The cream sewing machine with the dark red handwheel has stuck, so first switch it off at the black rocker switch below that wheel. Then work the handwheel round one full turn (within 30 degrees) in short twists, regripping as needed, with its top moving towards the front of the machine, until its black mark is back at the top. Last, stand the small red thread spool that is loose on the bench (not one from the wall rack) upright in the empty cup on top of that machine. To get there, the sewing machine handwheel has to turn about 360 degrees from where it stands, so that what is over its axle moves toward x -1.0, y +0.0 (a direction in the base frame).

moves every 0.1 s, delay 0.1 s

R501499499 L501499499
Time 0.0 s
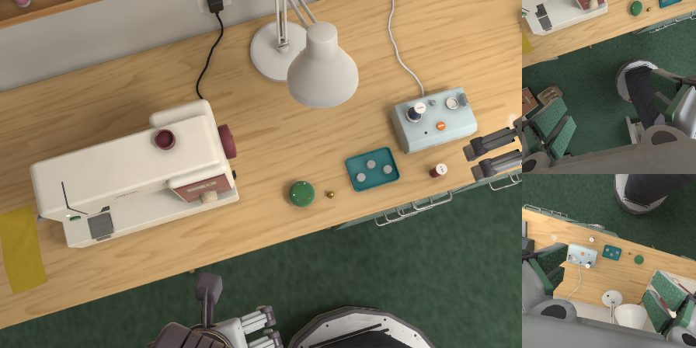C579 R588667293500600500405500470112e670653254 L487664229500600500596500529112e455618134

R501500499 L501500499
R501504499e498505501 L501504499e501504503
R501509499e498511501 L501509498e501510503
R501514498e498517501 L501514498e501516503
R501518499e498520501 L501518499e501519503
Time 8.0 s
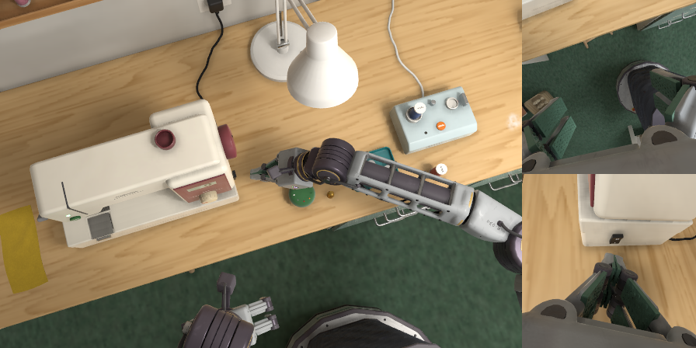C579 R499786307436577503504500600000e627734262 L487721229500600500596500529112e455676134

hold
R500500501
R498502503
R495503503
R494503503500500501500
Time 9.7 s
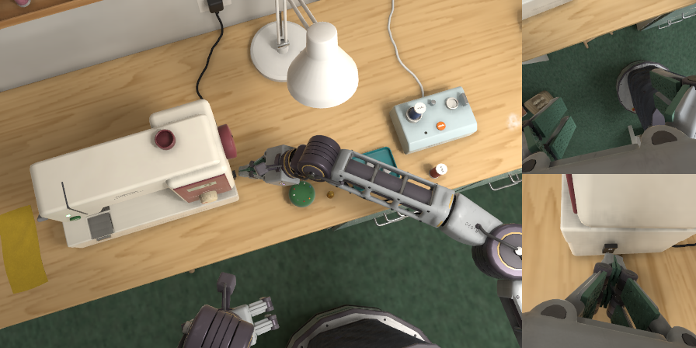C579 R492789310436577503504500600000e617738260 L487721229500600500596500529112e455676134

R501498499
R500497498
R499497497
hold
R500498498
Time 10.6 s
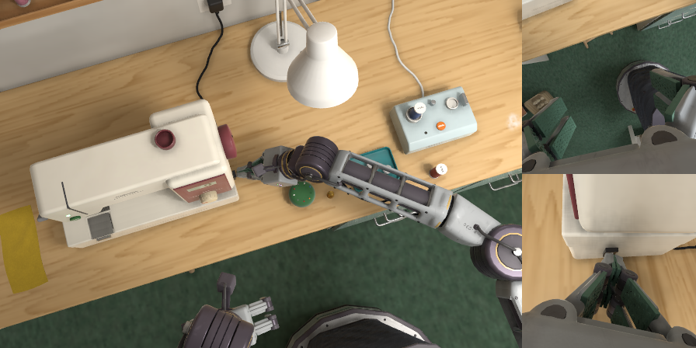C579 R490789309436577503504500600000e616738260 L487721229500600500596500529112e455676134

R499499499
R499499499
R499499498
R499499498
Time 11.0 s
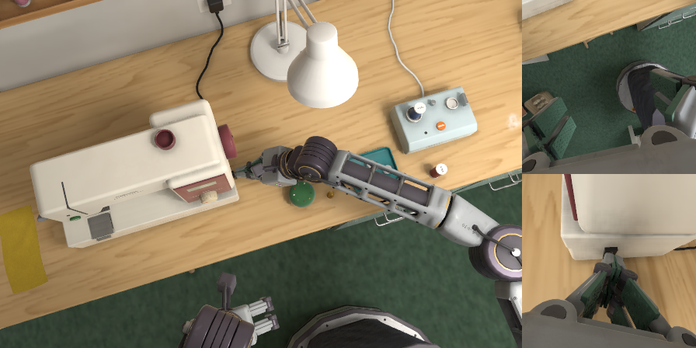C579 R490789309436577503504500600000e616738259 L487721229500600500596500529112e455676134

hold
R499499499
hold
R498498499
hold
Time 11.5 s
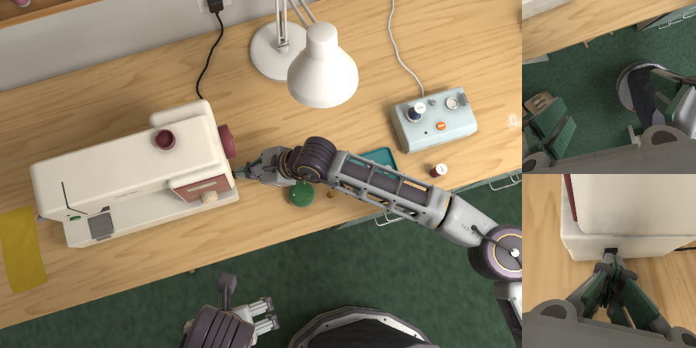C579 R489789309436577503504500600000e615738259 L487721229500600500596500529112e455676134

hold
R498498498
hold
R497498498
hold
R501498499
hold
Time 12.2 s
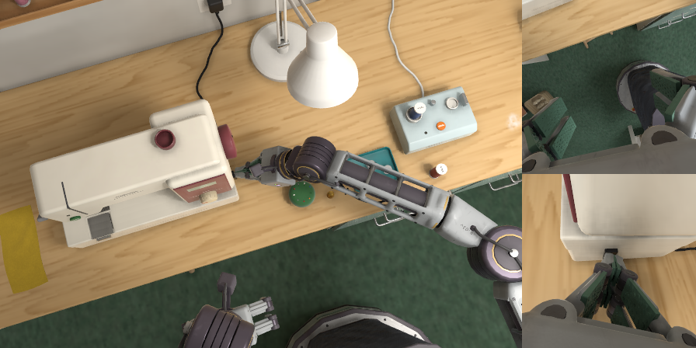C579 R489789309436577503504500600000e615738259 L487721229500600500596500529112e455676134

hold
hold
hold
hold
R501498499498501501500
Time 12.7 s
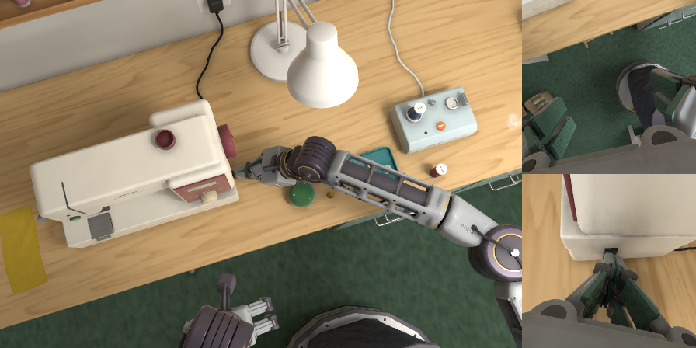C579 R489789309436577503504500600000e615738259 L487721229500600500596500530112e455676134

R503497499495502501500
R504497499493503501500
R505496499493504501500
R507496500492504501500
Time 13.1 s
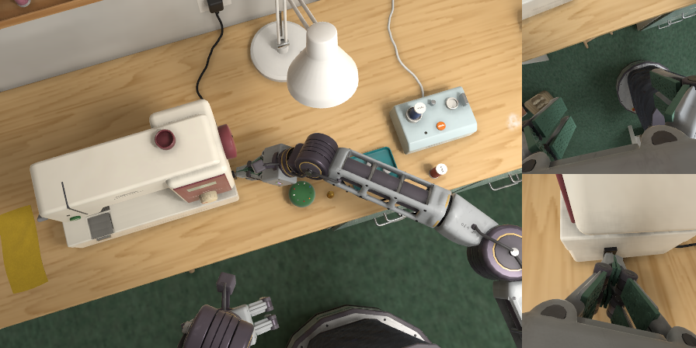C579 R490789309435576499507507599000e615738259 L487721229500600500596500529112e455676134

R507495501491504501500
R507496501490505502500
R507495500489505502500
R508494500488505502500
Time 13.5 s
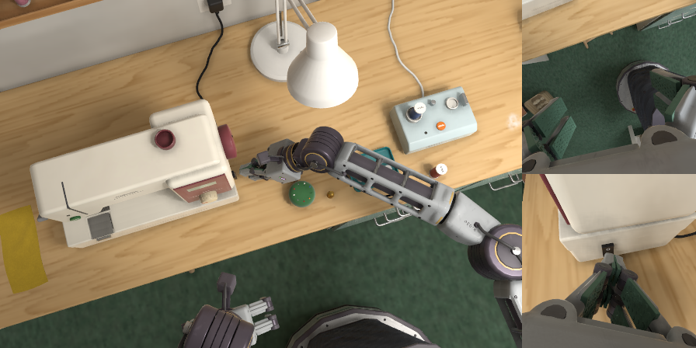C579 R492788310434574494514520597000e616740260 L487721229500600500596500529112e455676134

R507492501488506501500
R507493501487506501500
R506491501486506502500
R506491501486506502500
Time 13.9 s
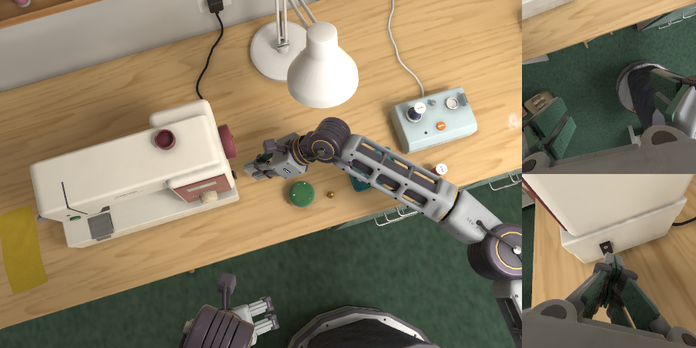C579 R495785311432572486521538590000e617741260 L487721229500600500596500529112e455676134

R505490501486507502500
R505489500485507502500
R506488500485507503514
R505486501484507503509
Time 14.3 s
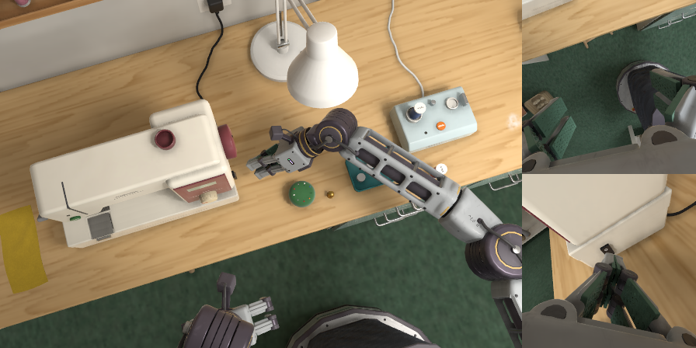C579 R496782311428566478528557577000e616742259 L487721229500600500596500529112e455676134

R504485502484508502518
R503484501484508502500
R503484501484508502517
R503484502483508503500
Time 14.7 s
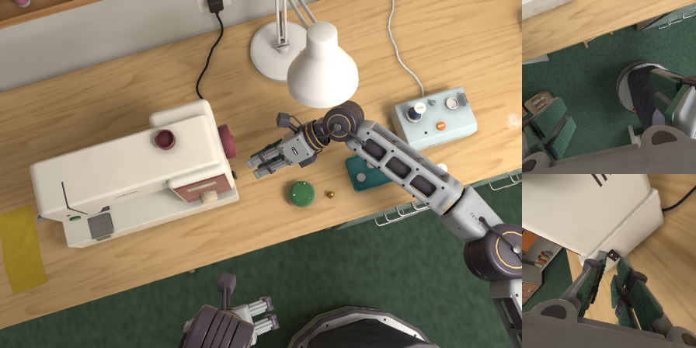C579 R497776312423558472534573559021e616743259 L487721229500600500596500529112e455676134

R502483503483508503509
R502483502483507503500
R501483502483507502510
R501483502484508502500
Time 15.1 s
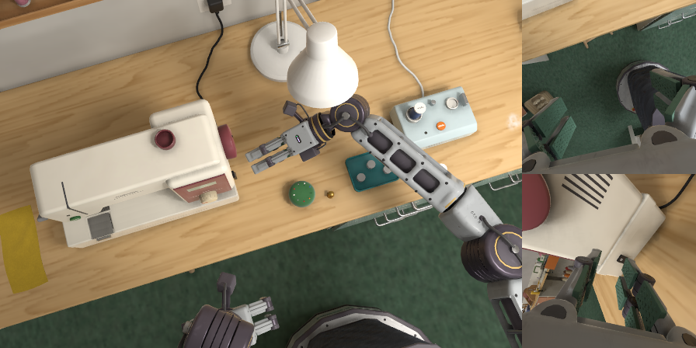C579 R498770314418548468537586535037e615743259 L487721229500600500596500529112e455676134

R501482501484508503510
R501481502484508503500
R500481502484507502509
R498481500484507502500
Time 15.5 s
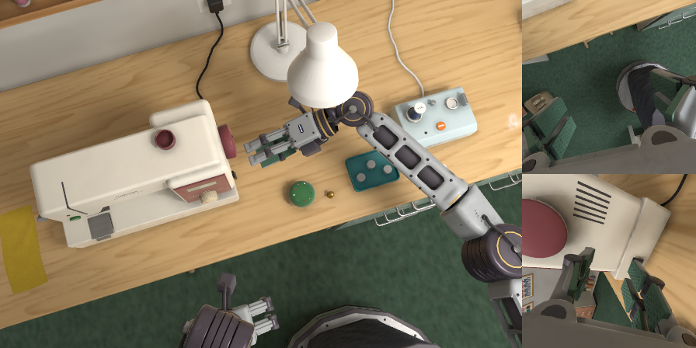C579 R497763316413538467537592509055e615743259 L487721229500600500596500529112e455676134

R499481499484508503510
R499482500485508503500
R499482502485507502510
R497482502486506502500
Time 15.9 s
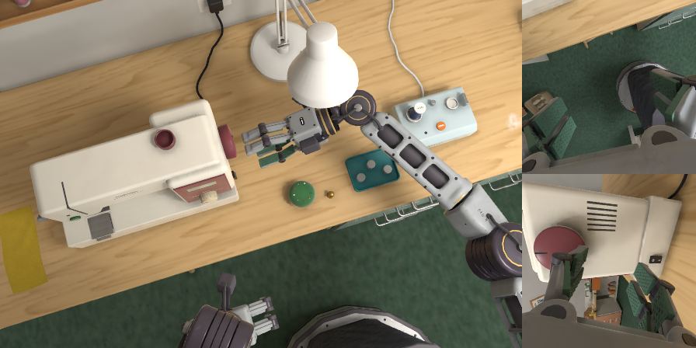C579 R496756316409528469534593484072e618744260 L487721229500600500596500529112e455676134

R497483501487506502509
R498484500487506502500
R499486501487506502510
R498486501488506502500
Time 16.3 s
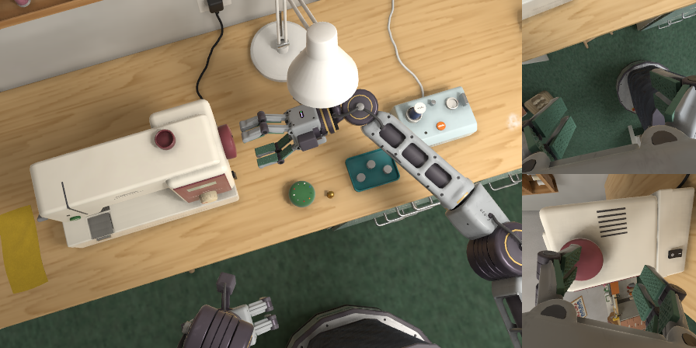C579 R495750317406521472530588463088e619744260 L487721229500600500596500529112e455676134

R497486500489506502500
R497486500490505502500
R498488500491505502500
R498489500491504502500
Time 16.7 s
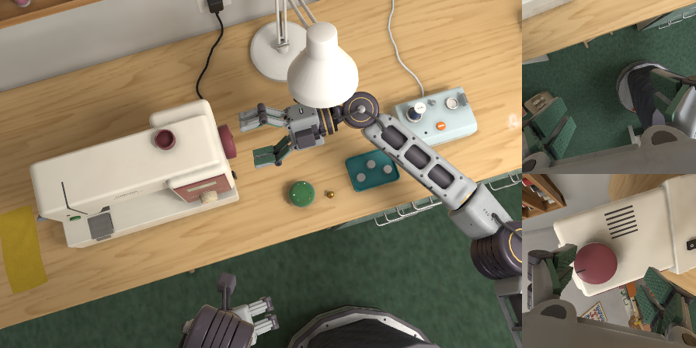C579 R493745318404515477525582448095e621744260 L487721229500600500596500529112e455676134

R499491500492504502500
R499492500493503501500
R500493499495502501500
R500494499497502501500
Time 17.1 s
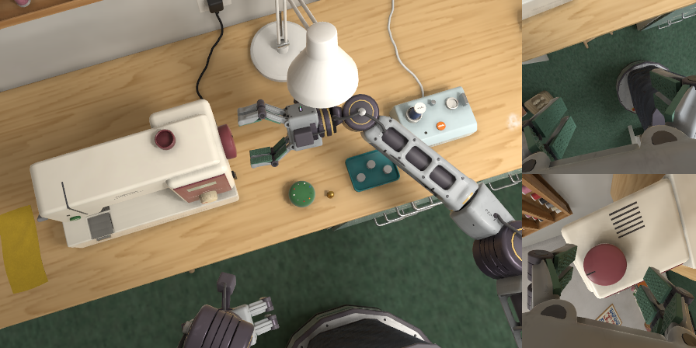C579 R492742318402511481521575438095e622744261 L487721229500600500596500529112e455676134

hold
R502498499500500500500
hold
hold
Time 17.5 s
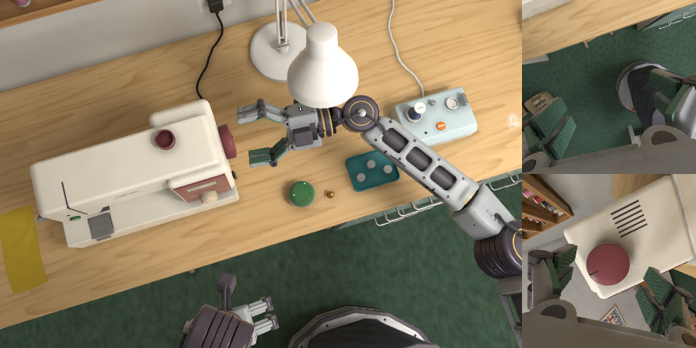C579 R491741318402510481520574436095e622744261 L487721229500600500596500529112e455676134

R500498498
R498497498500500500497
R495498498
R494498498
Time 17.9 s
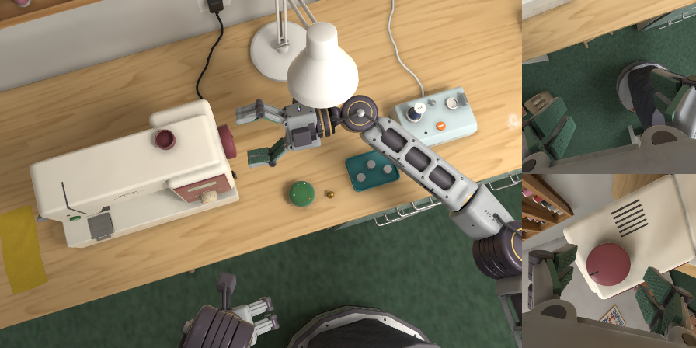C579 R490741318402510481520574436092e622744261 L487721229500600500596500529112e455676134

R494499497
R494499498
R494499498
R493498497500500500497
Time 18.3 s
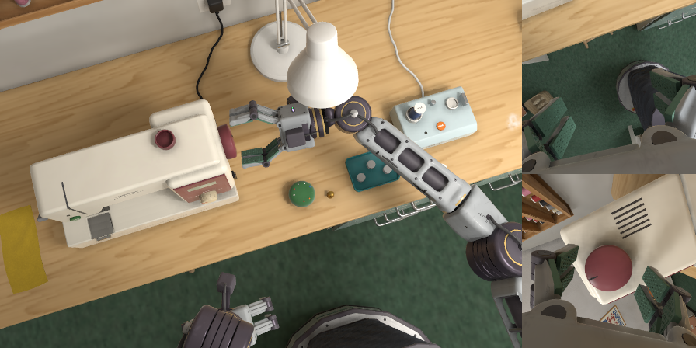C579 R487742318402510481520574436092e618744260 L487721229500600500596500529112e455676134

R494498497
R495499497
R496499498
R498499498
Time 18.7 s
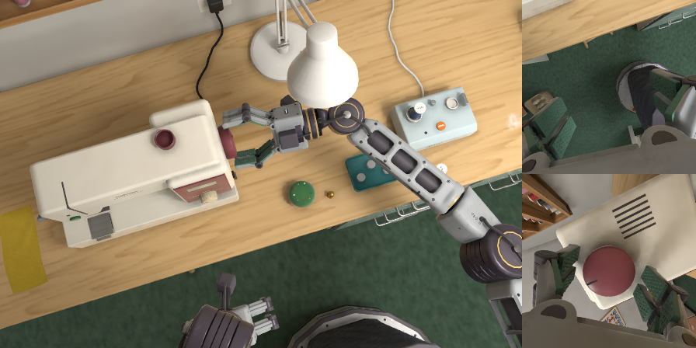C579 R484742317402510481520574436089e615743259 L487721229500600500596500529112e455676134

hold
hold
R502498499
hold
R501498499500500500471
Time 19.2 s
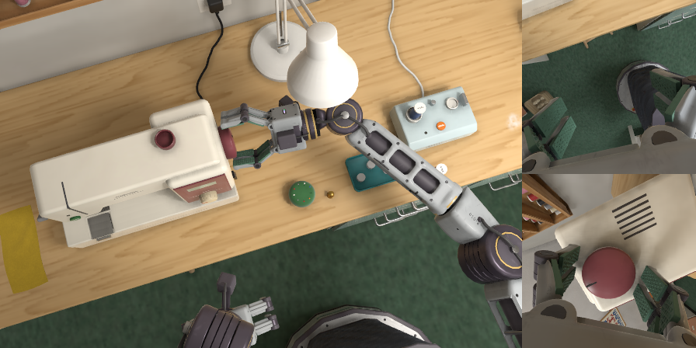C579 R483742317402510481520574436089e614743259 L487721229500600500596500529112e455676134

hold
R502498498
hold
hold
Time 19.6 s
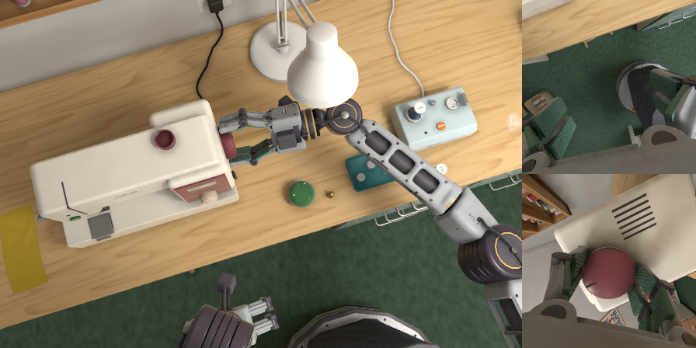C579 R483742317402511481520574436070e613743258 L487721229500600500596500529112e455676134

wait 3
R502498499503500502500
R502498499506500502500
R502498498509500503500
R502498498510500504500
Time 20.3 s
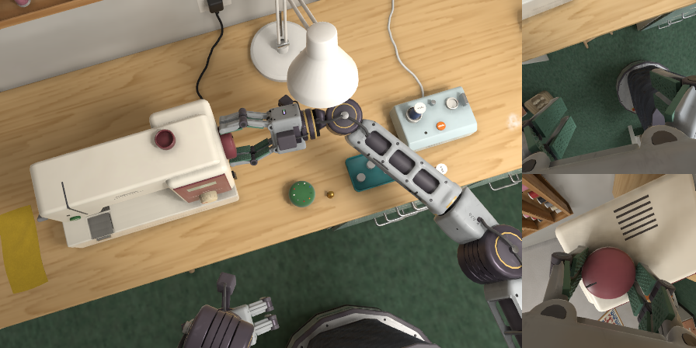C579 R483742317402510482519577439070e614743259 L487721229500600500596500529112e455676134

R502498498512500504500
R502498498513500505500
R502498499515500505500
R502498499515500505500
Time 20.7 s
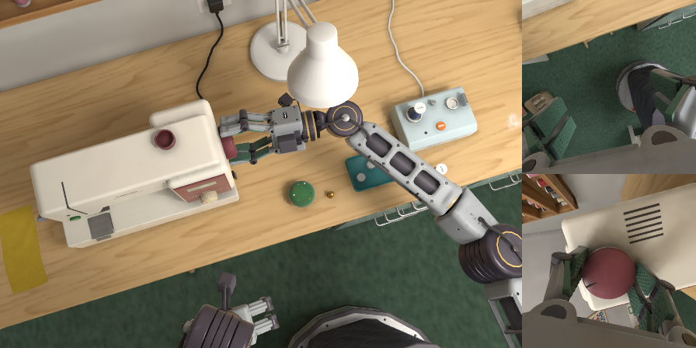C579 R483742317402508483515587453070e615745259 L487721229500600500596500529112e455676134

R502498499516500506500
R502498499517500506500
R502498499518500506500
R502498499519500506500
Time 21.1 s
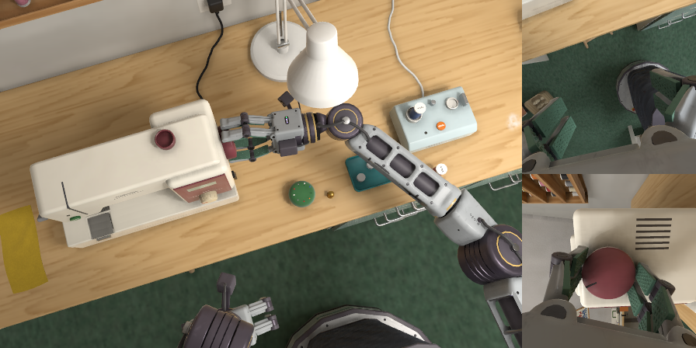C579 R483742317401504484508596475070e616748259 L487721229500600500596500529112e455676134

R502499499519500507500
R502499499519500507500
R502499499519500507500
R502498499519500507500
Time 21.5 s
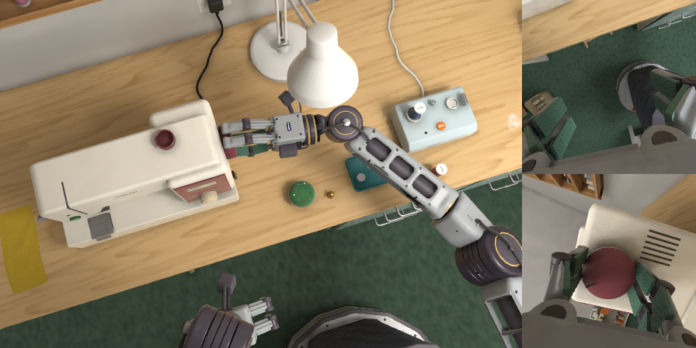C579 R483742317401500485500600502070e615752258 L487721229500600500596500529112e455676134

R502499499519500507500
R502499499518500506500
R502499499518500506500
R502499498517500506500
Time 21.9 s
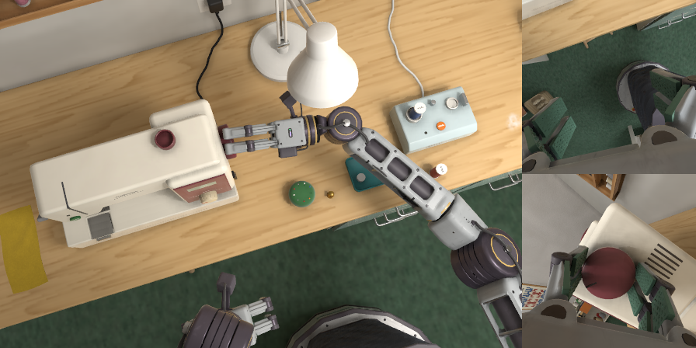C579 R483742317401496485491595530070e614755257 L487721229500600500596500529112e455676134

R502499498517500506500
R502499498516500506500
R501499499515499505500
R501499499513499504500
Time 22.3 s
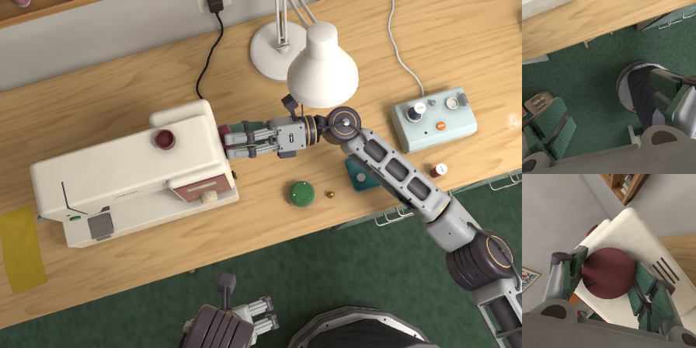C579 R483742317402492484484584552070e612757256 L487721229500600500596500529112e455676134

R502499499512499504500
R502499500511500504500
R502499500509500503500
R502499499507500503500
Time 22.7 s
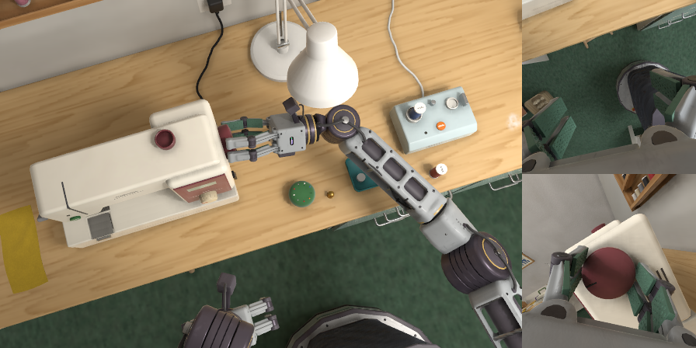C579 R483742317402489481480572567070e610757255 L487721229500600500596500529112e455676134

hold
R502499499501499501500
hold
hold
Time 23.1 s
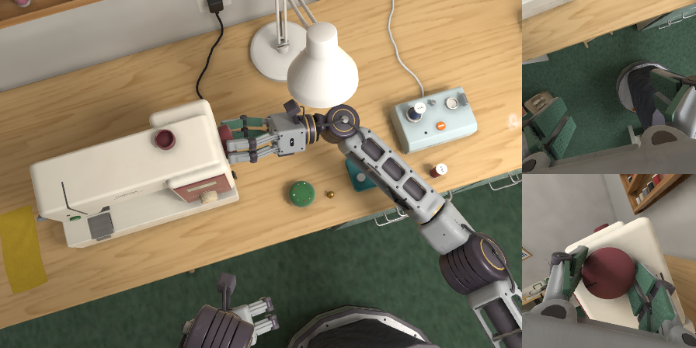C579 R483742317403488481478567571070e609757255 L487721229500600500596500529112e455676134

hold
hold
R502498499500500500500
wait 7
R502498498500500500520
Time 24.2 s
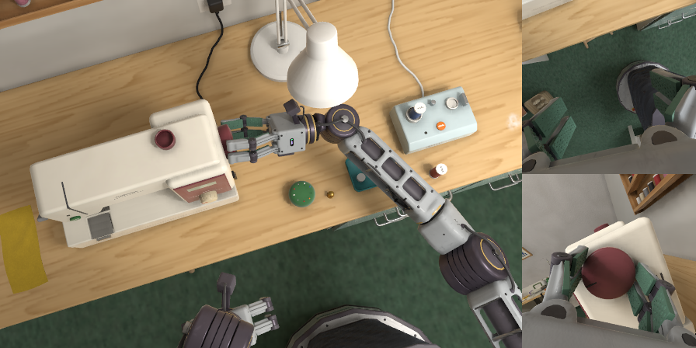C579 R483742317403488481478566571070e609757255 L487721229500600500596500529112e455676134

hold
hold
hold
hold
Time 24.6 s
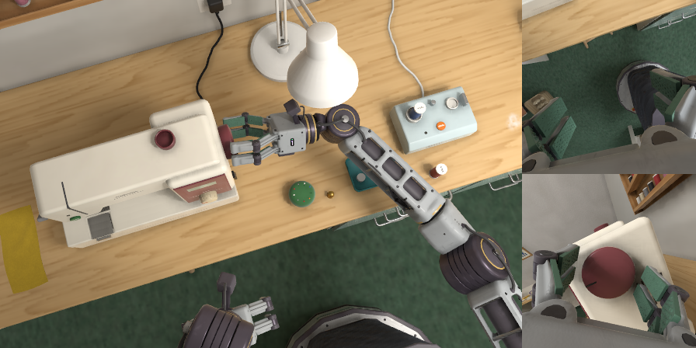C579 R483742317403488481478567571090e609757255 L487721229500600500596500529112e455676134

R501498499497500499500
R501499500493500499500
R502499499491500498500
R502499498490500497500
R502498499488500496500
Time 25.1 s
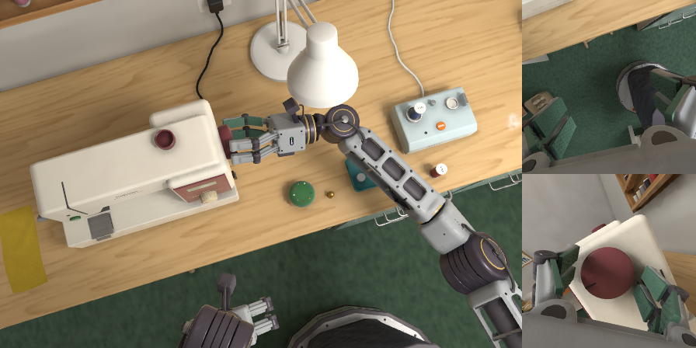C579 R483742317402489481479572566090e610757255 L487721229500600500596500529112e455676134

R502498499486499496500
R502497499485500496500
R502498498485500496500
R502498498484500495500
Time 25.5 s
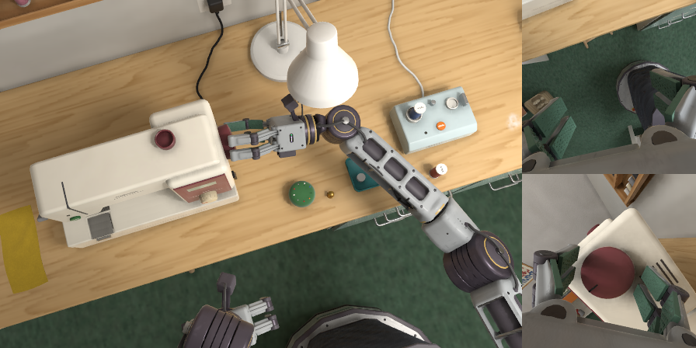C579 R483742317402491483484585550090e612756256 L487721229500600500596500529112e455676134

R502498498483500495500
R501497499482500495500
R501498499481500495500
R501497499481500494500
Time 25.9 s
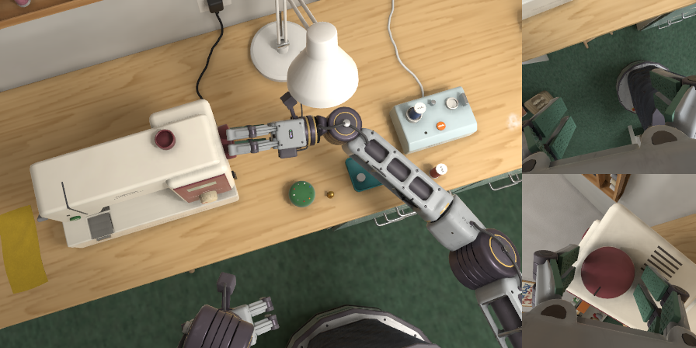C579 R483742317401495485491596528090e614755257 L487721229500600500596500529112e455676134

R502498499481500494500
R502497498481500494500
R502498498481500494500
R502497499481500495500
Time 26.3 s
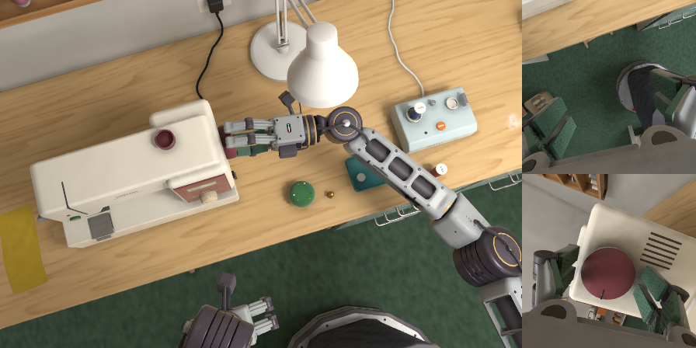C579 R483742317401500485500600500090e615752258 L487721229500600500596500529112e455676134

R502498499481500495500
R502498499482500495500
R502498500483500494500
R502498500484500495500
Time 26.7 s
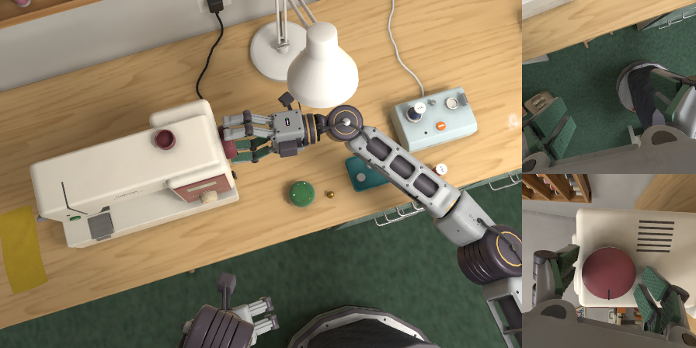C579 R483742317401503485507596473090e616749259 L487721229500600500596500529112e455676134

R501497499484500495500
R501499498485500496500
R501498498486500496500
R502498498488500496500
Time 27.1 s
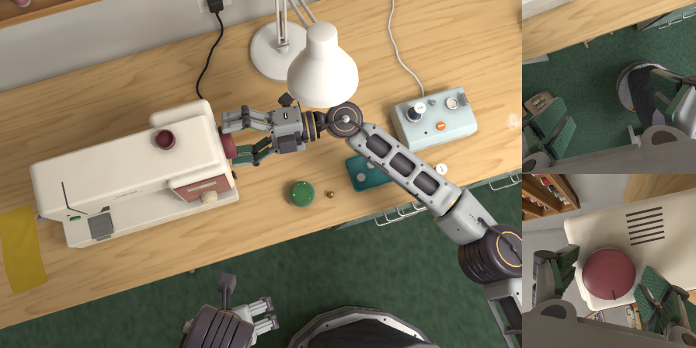C579 R483742317402507484514586452090e615746259 L487721229500600500596500529112e455676134

R502497498490499497500
R502498499491500498500
R502498499493500498500
hold
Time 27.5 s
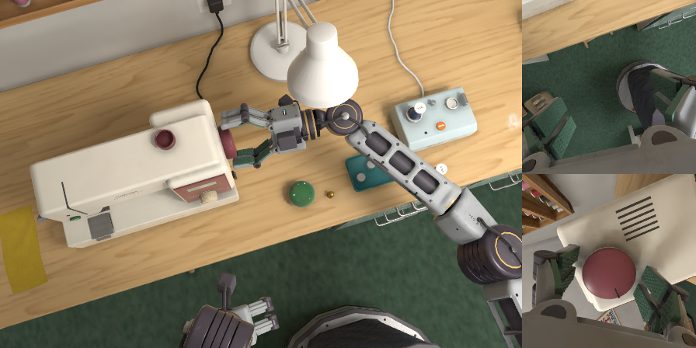C579 R483742317402509482519577439090e614744258 L487721229500600500596500529112e455676134

hold
R501499498500500500500
hold
R501498499500500500470
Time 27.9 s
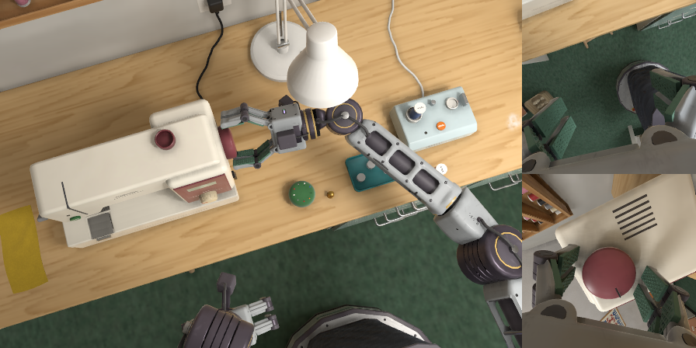C579 R483742317402510481520575436090e613744258 L487721229500600500596500529112e455676134

R502498499
hold
hold
hold
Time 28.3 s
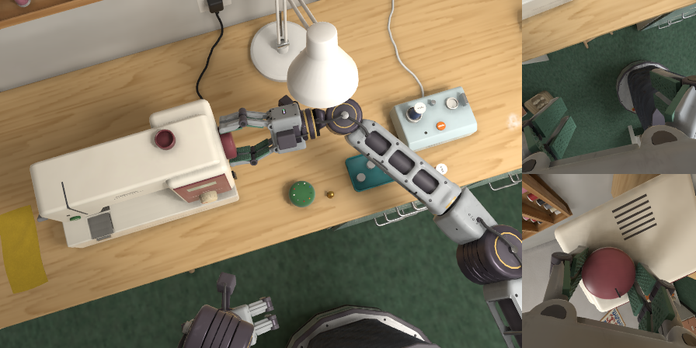C579 R483742317402510481520575436070e613743258 L487721229500600500596500529112e455676134

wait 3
R502498499503500501500
R501498498506500502500
R501498499509500503500
R501498499510500503500
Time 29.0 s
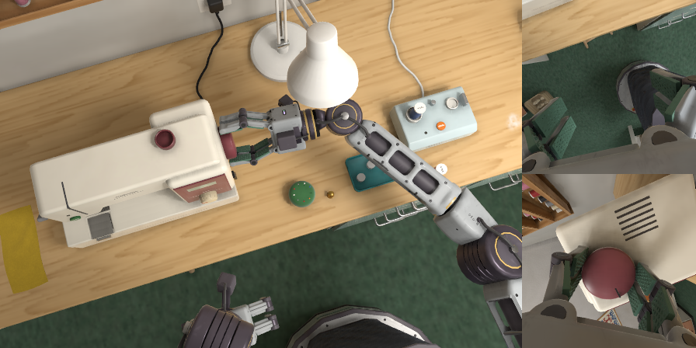C579 R483742317402510482519578441070e613744258 L487721229500600500596500529112e455676134

R501498499512500504500
R502498499513500504500
R502498498514500505500
R502499498516500505500
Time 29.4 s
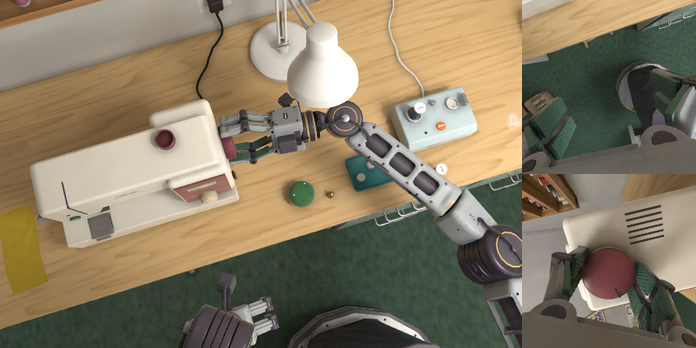C579 R483742317402507483514588455070e615746259 L487721229500600500596500529112e455676134

R501498498517500506500
R501498498517500506500
R502498498518500506500
R502499498518500506500
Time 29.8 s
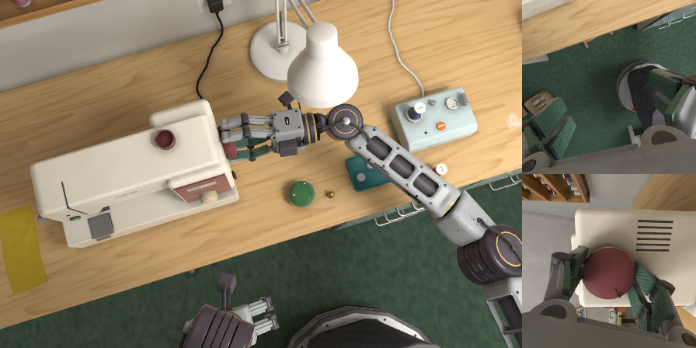C579 R483742317401504485507597478070e615749258 L487721229500600500596500529112e455676134

R502499498519500506500
R502499498519500506500
R502499498519500506500
R502499498519500506500
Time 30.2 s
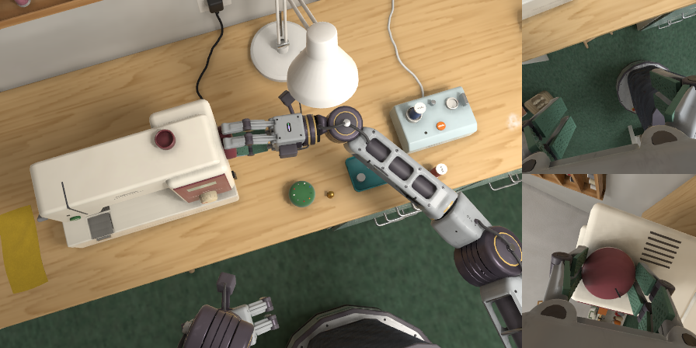C579 R483742317401499485499600506070e615752258 L487721229500600500596500529112e455676134

R502499498519500507500
R502499498519500506500
R502499498518500506500
R502499498518499506500
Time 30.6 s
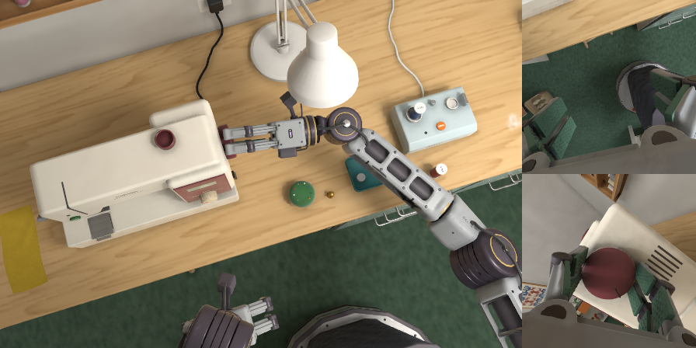C579 R483742317401495485490594533070e614755257 L487721229500600500596500529112e455676134

R502499498517499505500
R502499499516499505500
R502499499515499505500
R502499499513500505500
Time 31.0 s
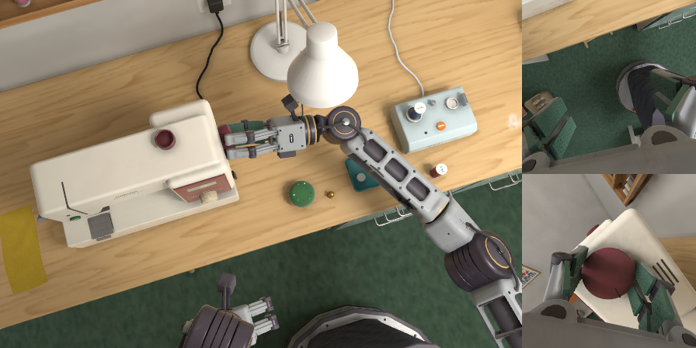C579 R483742317402491483483582554070e612757256 L487721229500600500596500529112e455676134

R502499498512500504500
R502499498511499504500
R502499498509499503500
R501499498507499502500
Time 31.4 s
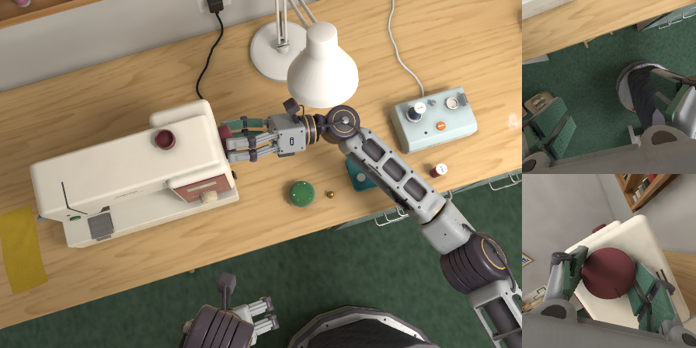C579 R483742317402489482479570568070e610758255 L487721229500600500596500529112e455676134

R501499498504499501500
hold
hold
R502499499500499500520
hold
